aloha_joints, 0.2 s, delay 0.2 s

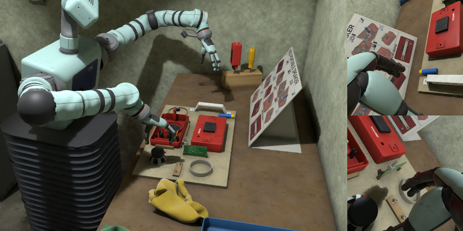R joints 112 79 -96 131 -134 61 -130, 489 -156 110, 0 0 -100, 92 39 0, 65, tips 13 0 105, 20 78 105, 6 78 105. L joints 80 92 -51 100 130 -74 9, 550 320 202, 0 0 -100, -77 64 0, 81, tips 13 10 103, 18 -89 104, 3 -89 105. Torso joints 156. Base. Camera 834 -1054 769, -27 82 -50, 95 30 -1
[1.403, 1.613, -0.899, 1.746, 2.260, -1.286, 0.162, 1.00, 0.013, 0.010, 0.103, 0.018, -0.089, 0.104, 0.003, -0.089, 0.105, 1.947, 1.383, -1.678, 2.289, -2.330, 1.065, -2.266, 0.81, 0.013, 0.000, 0.105, 0.020, 0.078, 0.105, 0.006, 0.078, 0.105, 0.156, 0.000, 0.000, 0.000]

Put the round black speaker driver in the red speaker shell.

[1.403, 1.613, -0.899, 1.746, 2.260, -1.286, 0.162, 1.00, 0.013, 0.010, 0.103, 0.018, -0.089, 0.104, 0.003, -0.089, 0.105, 1.931, 1.369, -1.670, 2.294, -2.256, 0.957, -2.390, 0.81, 0.013, 0.000, 0.105, 0.020, 0.078, 0.106, 0.005, 0.079, 0.105, 0.156, 0.000, 0.000, 0.000]
